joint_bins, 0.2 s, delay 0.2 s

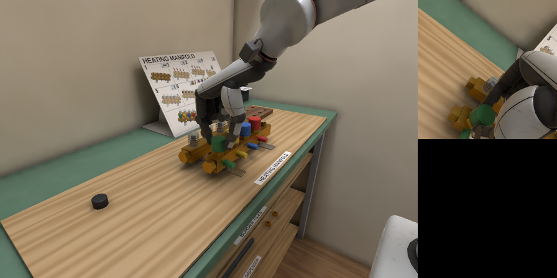R joints -15 -14 125 -21 39 8, 529 125 100, 0 0 -100, 100 9 0, 15, tips 21 41 176, 22 91 177, 10 64 89, -15 60 80, -31 59 73. Torso joints 325. Base. Camera 209 499 321, 63 -66 -41, -73 -68 -2

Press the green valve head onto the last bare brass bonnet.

128 129 129 128 126 130 0 128 128 128 128 128 128 128 128 128 128 128 128 128 128 128 128 128 128 128
